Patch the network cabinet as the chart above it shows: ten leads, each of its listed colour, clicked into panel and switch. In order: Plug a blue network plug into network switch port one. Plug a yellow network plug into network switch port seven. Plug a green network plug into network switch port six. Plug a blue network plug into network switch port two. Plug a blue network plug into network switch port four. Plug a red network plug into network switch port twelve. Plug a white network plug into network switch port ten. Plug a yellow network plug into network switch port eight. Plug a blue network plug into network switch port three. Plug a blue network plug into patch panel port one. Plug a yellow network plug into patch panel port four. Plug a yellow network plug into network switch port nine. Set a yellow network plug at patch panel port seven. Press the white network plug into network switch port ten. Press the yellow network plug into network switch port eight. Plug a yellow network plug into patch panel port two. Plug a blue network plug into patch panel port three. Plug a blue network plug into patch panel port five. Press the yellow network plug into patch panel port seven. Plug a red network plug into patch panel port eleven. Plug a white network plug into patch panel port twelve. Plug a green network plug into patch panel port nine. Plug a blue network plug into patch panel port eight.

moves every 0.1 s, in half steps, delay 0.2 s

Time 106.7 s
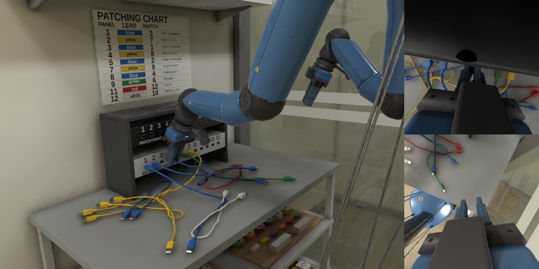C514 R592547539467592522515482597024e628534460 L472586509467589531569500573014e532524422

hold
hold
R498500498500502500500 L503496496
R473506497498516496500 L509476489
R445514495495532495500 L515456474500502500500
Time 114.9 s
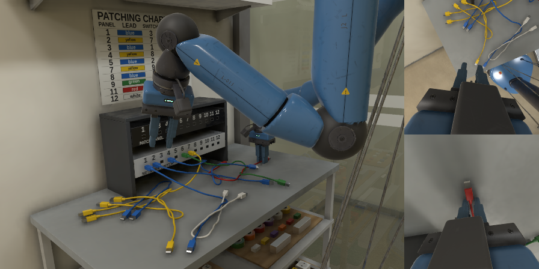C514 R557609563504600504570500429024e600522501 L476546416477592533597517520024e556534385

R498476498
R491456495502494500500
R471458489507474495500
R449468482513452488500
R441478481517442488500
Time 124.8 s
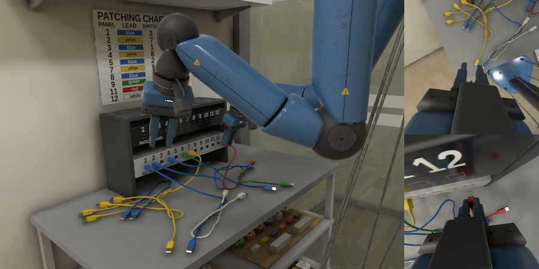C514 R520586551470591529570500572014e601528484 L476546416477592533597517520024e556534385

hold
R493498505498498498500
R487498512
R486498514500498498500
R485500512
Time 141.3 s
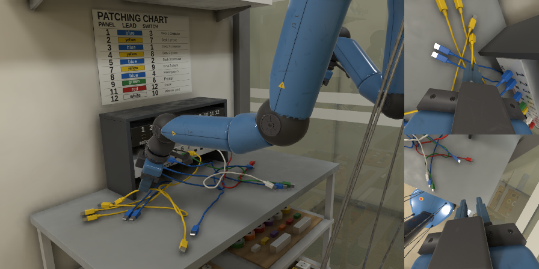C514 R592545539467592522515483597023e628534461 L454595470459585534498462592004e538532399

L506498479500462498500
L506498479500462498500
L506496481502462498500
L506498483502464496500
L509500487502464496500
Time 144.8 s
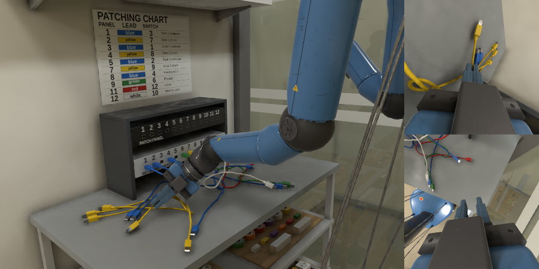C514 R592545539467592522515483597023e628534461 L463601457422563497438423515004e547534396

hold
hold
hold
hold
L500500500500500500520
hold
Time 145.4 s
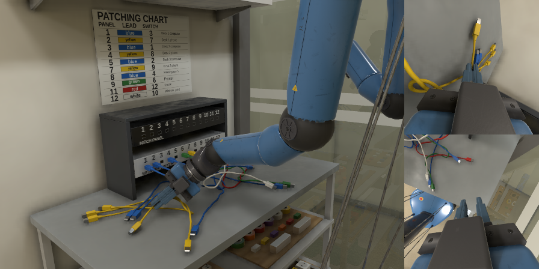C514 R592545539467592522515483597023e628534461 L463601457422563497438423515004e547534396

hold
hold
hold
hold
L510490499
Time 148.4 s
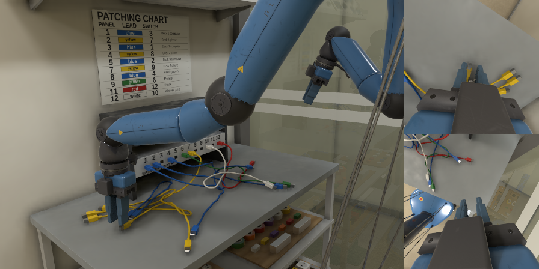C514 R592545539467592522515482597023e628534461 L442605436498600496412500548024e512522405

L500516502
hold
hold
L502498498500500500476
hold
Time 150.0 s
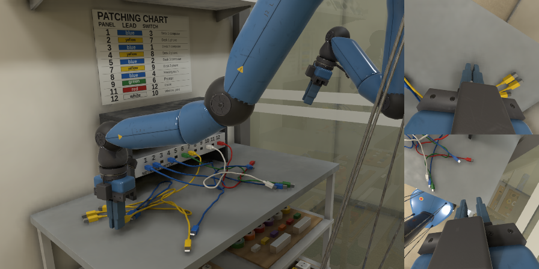C514 R592545539467592521515483597023e628534461 L443602437495600496414498552007e516524404

R477494477503502508500 L547452543509552523500
R453492459499506512500 L545460543511554523500
R427494444490508513500 L541466541513554521500
R410496434480508515500 L537470540516554518500
R403498431476510515500 L533472540518552516500
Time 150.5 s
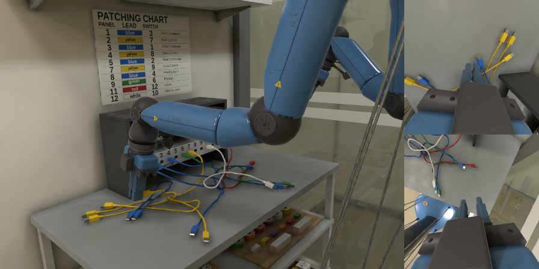C514 R579544529460590519521488597023e630534456 L456587449475596515455475586007e536532397

R401500433474512517500 L533472540520552516500
R404504437472514519500 L533470540522552514500
R404506437472516521500 L533468538523552509500
R400504435474518521500 L533468536523550507500
R399502433477518523500 L533468536525550505500
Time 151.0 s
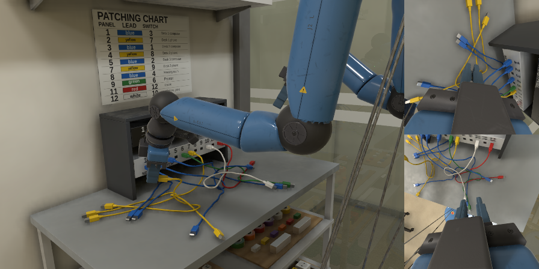C514 R555545513448586505532514594023e632534458 L465580459477588543500456590007e545534391

R399502432477518525500 L533470536524550501500
R401506431477520525500 L531468539524550499500
R401506431479520525500 L533468540526550497500
R403506433483518522500 L534466544523548493500
R404508437485518522500 L534464548523548491500
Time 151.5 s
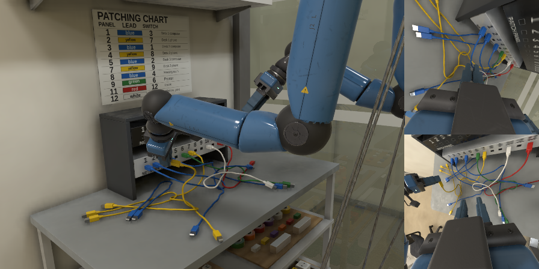C514 R527547494432573500543540581023e633534461 L474571470503574567540437567007e542534391

R405510443484516520500 L532462551521548489500
R409512448488514516500 L526464551517544488500
R425516463491510511500 L520466546513534488500
R448520482497504506500 L516472536509522491500
R469516496 L513482521505512495500
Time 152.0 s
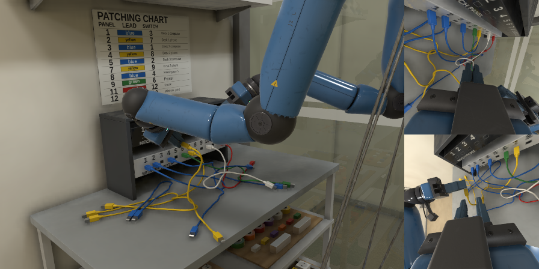C514 R503550479422562502546556569023e625534464 L482561483538559571554423534007e528529400

L507492507
hold
hold
hold
hold
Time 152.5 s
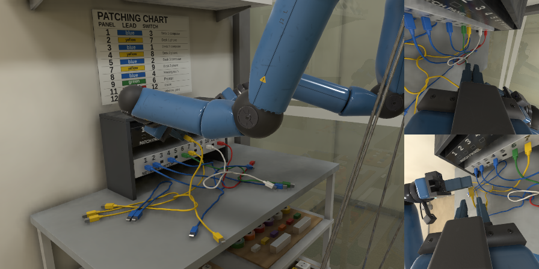C514 R499552478421561502546556569023e622534464 L483559486543556570554421530007e526528403

hold
hold
hold
hold
hold
R484512502498498500500
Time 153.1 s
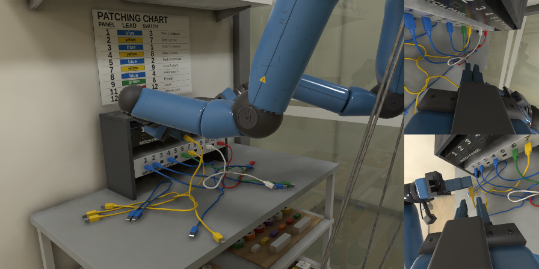C514 R499552479421561502546556569023e622534464 L483559486543556570554421530007e526528403

R466524506
R464528504500498500500
R466524502
R472520499
R478516499
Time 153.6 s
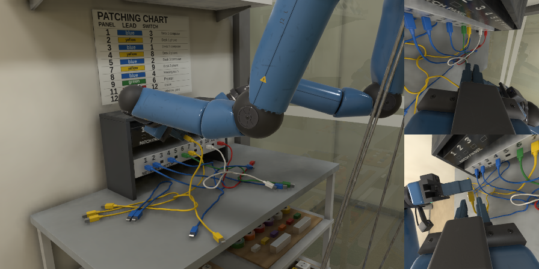C514 R492557479421561500544557569023e616534466 L483559486543556570554421530007e526528402

R488508499
hold
R502500500
hold
hold
hold
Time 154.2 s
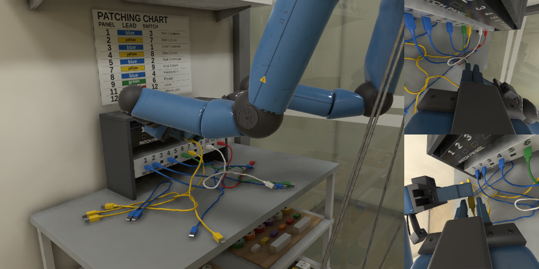C514 R488560479421561500544557569023e613533466 L483559486543556570554421530007e526528402

hold
R502498498
hold
R502500500
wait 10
R500500500500500500476
hold
hold
R500498500
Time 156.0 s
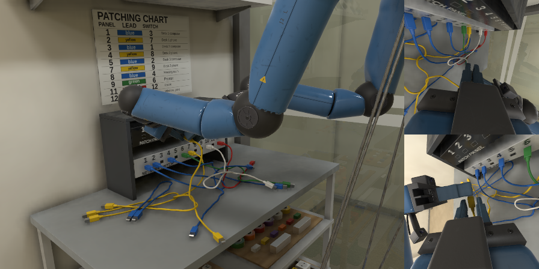C514 R488560479421561500544557569023e613533466 L483559486543556570554421530007e526528402

hold
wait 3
L500500500500500500517
hold
hold
hold
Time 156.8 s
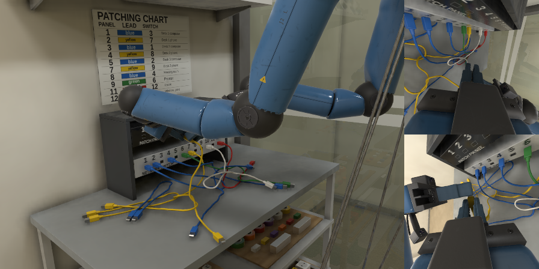C514 R488560479421561500544557569014e613533466 L483559486543556570554421530020e526528403

hold
L502498500
L497492490
L485478472
L473464457
L465456446
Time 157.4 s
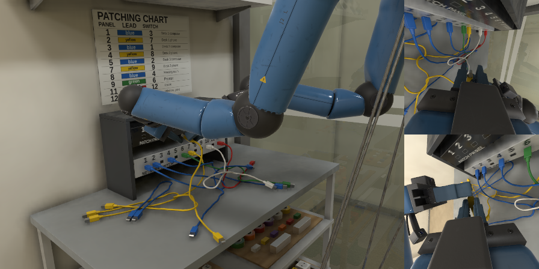C514 R488560479421561500544557569014e613533466 L482558484543556570554421530024e525528402

R503502510502500498500 L466456436499502506500
R508510533505500493500 L475462426498506520500
R515518559510502485500 L489474425498508534500
R522528582517502474500 L499484428499508544500
R526536598520504465500 L506492429496506553500
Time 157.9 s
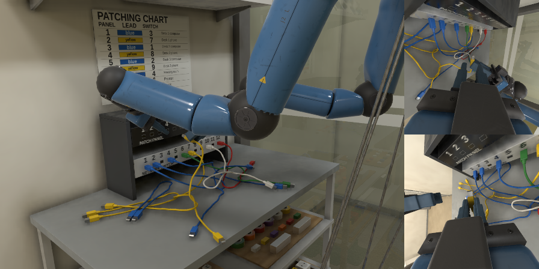C514 R489562484423564502547553571014e612533467 L474547467538561569563428529024e525529396

R528540599521508459500 L505494427493506557500
R528542599523508457500 L505496425487506560500
R528540599521508457500 L505498423483504558500
R523540592518510462500 L504498417479504557500
R516546581515508470500 L505498409470504556500
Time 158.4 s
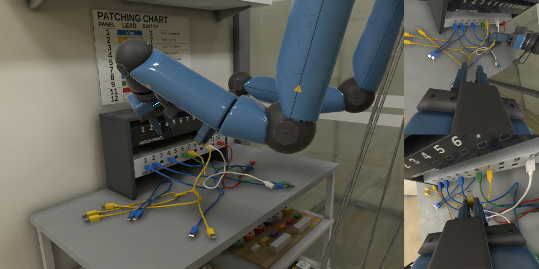C514 R497573511450585520563519575014e599529474 L475545446505578563592472528024e543534388

R507548562510506481500 L505498405468506548500
R496540535 L504502401463508531500
R491528513 L502506415465506514500
L500512446476504499500
R498502500 L497514474487502493500
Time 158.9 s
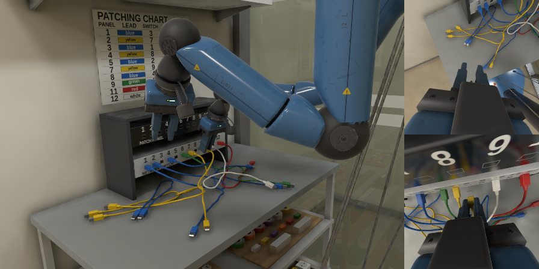C514 R499585528469590530569500572014e590525479 L476544421474588540596518523024e558534384

L497508492493502495500
hold
L502498500
hold
R498498502
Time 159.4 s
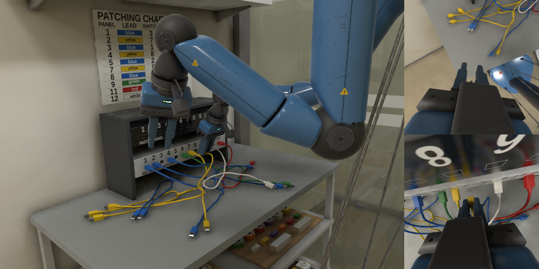C514 R498586528469590530569500572014e590525479 L475546416477592532597517519024e556534385

R491498507
R487498510
R485498512
R486498514500500502500
R488498514
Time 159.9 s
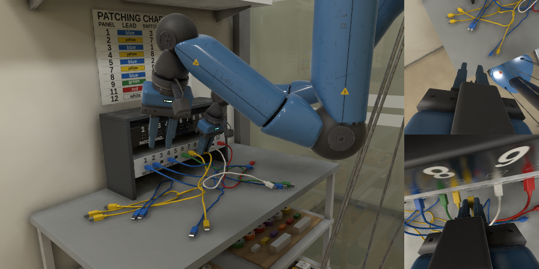C514 R496586529469590530569500572014e587523481 L476546416477592532597517520024e556534385

R488498514
R484498516
R482498518
L497502504
R491500509
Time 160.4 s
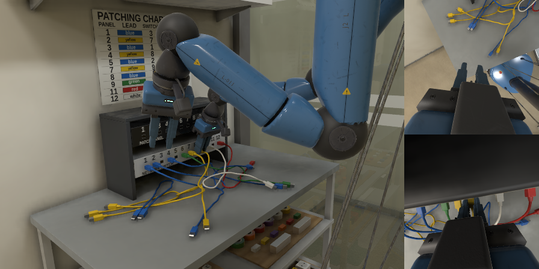C514 R494586532469591529569501572014e584521483 L476546415477592532597517520024e556534385

R496500502
R502500500
hold
hold
R500500500
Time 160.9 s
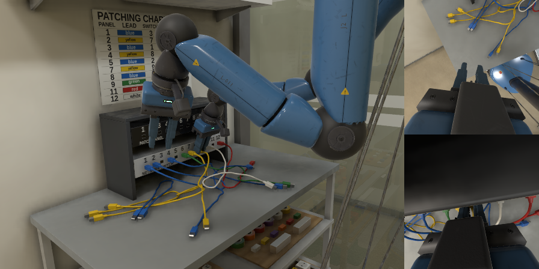C514 R494586532468590529569501572014e585522482 L475546416477592532597517519024e556534385

hold
R500500500502500500514
R500500500502500500510
hold
hold
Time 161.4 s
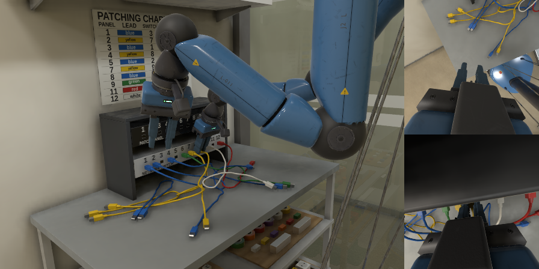C514 R494586532468590530569500572014e585522482 L476546416477592532597517519024e556534385

hold
hold
R505490495 L498502504500494500500
R515472490500498500500 L494508515500482500500
R535456490500496498500 L489516525498468498500
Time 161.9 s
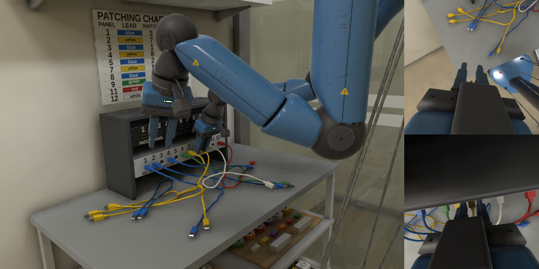C514 R494585531468590530569500572024e586522482 L476546416477592532596517520024e556534385

R568450496500492498500 L486528532496452497500
R593452503502486496500 L482534538497442494500
R606454507501484494500 L482534538497438494500
R608456509501482494500 L484534534497438492500
R608456509503480494500 L484534532499438490500
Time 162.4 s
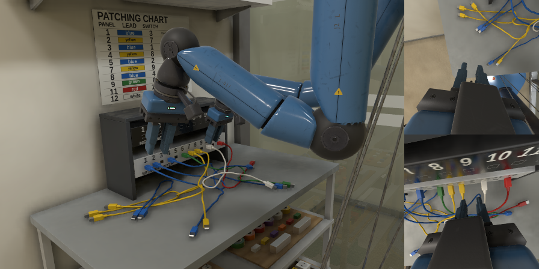C514 R511573530468590528563498578024e603530477 L472553424470594518581515557024e554535385

R606458511505478493500 L485532530499438490500
R606458511505478493500 L487532528499438492500
R608460513503478494500 L487530528501438492500
R607464515503478494500 L487528528503440492500
R607466515505478493500 L487528528503440492500
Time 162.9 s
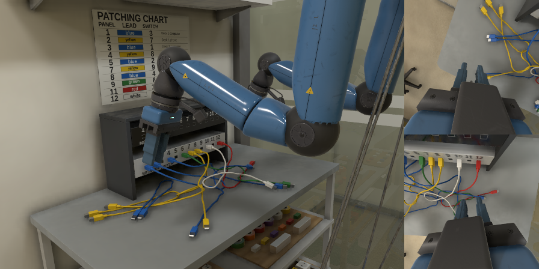C514 R544560533467591525544492590024e620534470 L467564434474597497530511595024e544534392

R608464513507478493500 L485528530505438491500
R610464511507480495500 L485528528505438493500
R610466511505482495500 L485528528505440493500
R606470511505482495500 L485528528507440495500
R600474514505484495500 L485528528507440495500
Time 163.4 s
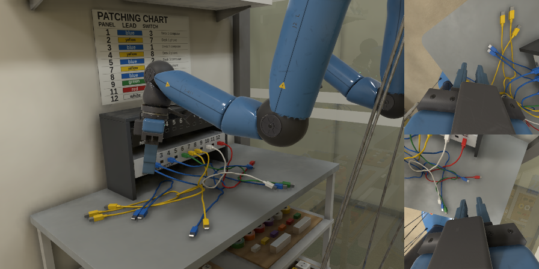C514 R574550536466591523524485596024e628534462 L463572441486598489472507596024e533531401

R582482512503490496500 L485530530507440495500
R554494510500494496500 L486532532510438497500
R527502505498496496500 L484536532510438499500
R510502503 L482538532508440499500
L484542532508442499500
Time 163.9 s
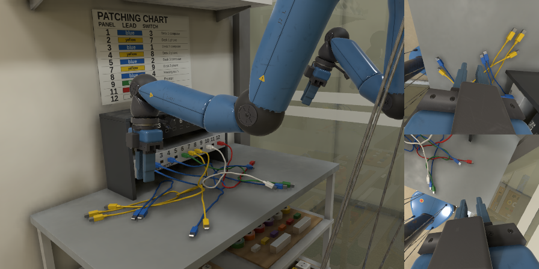C514 R592546539466592522515483597024e628534461 L459580449496599491427503568024e524527407

L485548530508446501500
L489548525508458503500
L493544513504480502500
L498534504502494502500
L500514500
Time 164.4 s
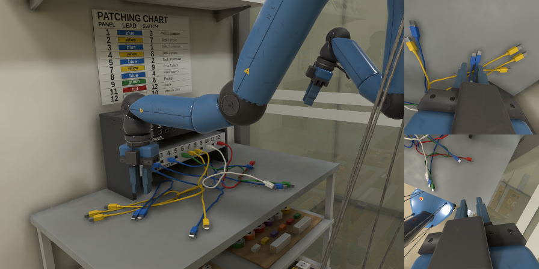C514 R592546539467592521514483597024e628534461 L455593457499600496404500527024e519523412

hold
hold
hold
L500516502500502500476
L502530502500504498500
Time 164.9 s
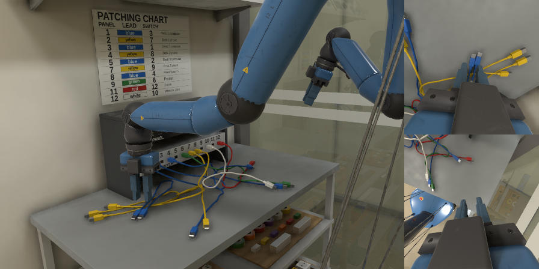C514 R593546539467592521514483597024e628534461 L455596457499600497404499526024e519523411

L504534503
L502532504500502500500
L502524502
L502516500
L508510497
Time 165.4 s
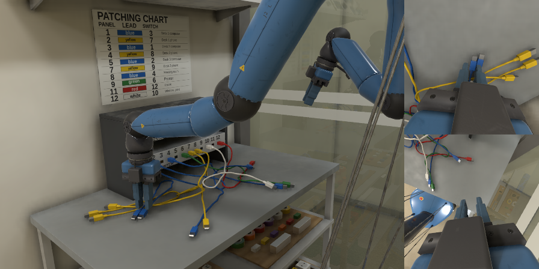C514 R592546539467592521514483597024e628534461 L456604458499600496404500529004e517522413

L514504496
L521504493
L523500493
L523500493
L521500493
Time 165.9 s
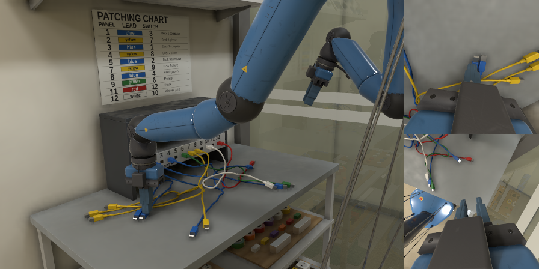C514 R592546539467592521514483597024e628534461 L460606457499600497404500529000e520524411

L512500497
hold
hold
hold
hold
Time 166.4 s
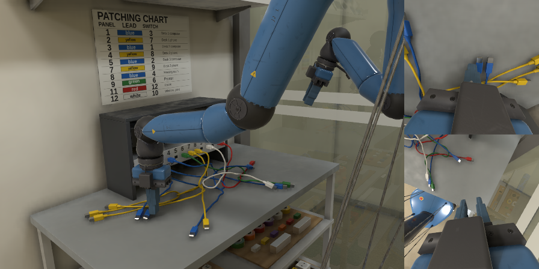C514 R593546539467592521514483597024e628534461 L463606456499600497404500529000e523526410

hold
hold
hold
hold
hold
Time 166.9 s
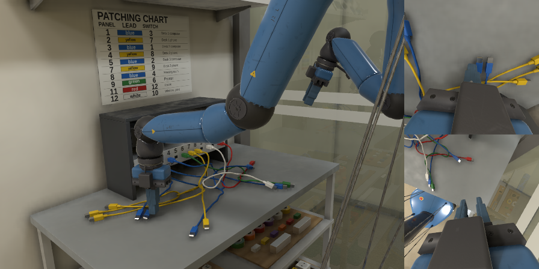C514 R593546539467592521514483597024e628534461 L463606456499600496404500529000e523526410

hold
L502480500500500500524
L502462502
L502460502
L502466500
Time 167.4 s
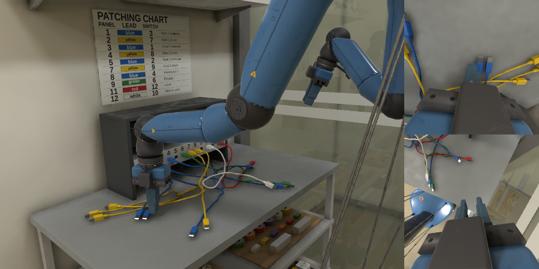C514 R592546539467592521514483597024e628534461 L463602456499600497404500529000e524526409

L500482500
hold
L500500500
hold
hold
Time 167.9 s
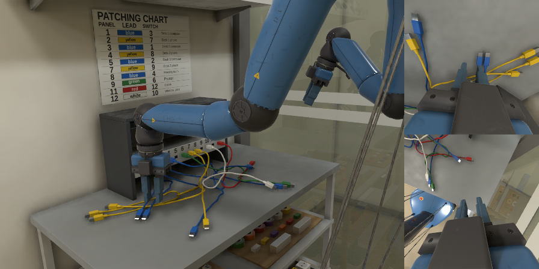C514 R592546539467592521514483597024e628534461 L463597456499600497404500529024e525527408

hold
L494508515500494500490
L487518530500488500500
L486522534500486500500
L487522528500488500500
